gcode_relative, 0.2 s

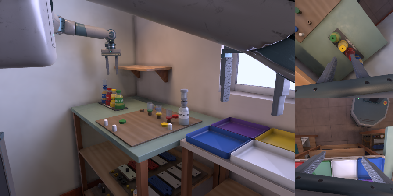R 541 -324 252, 0 0 -100, 0 100 0, 128. L 482 707 250, 0 1 -100, -92 38 1, 49. Base. Camera 133 -619 374, 41 88 -23, 90 -43 -3

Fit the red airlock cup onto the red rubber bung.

T2 G91 G1 X15.6 Y-42.5 Z-10.0 A-0.1 B0.4 C2.0 S48.9
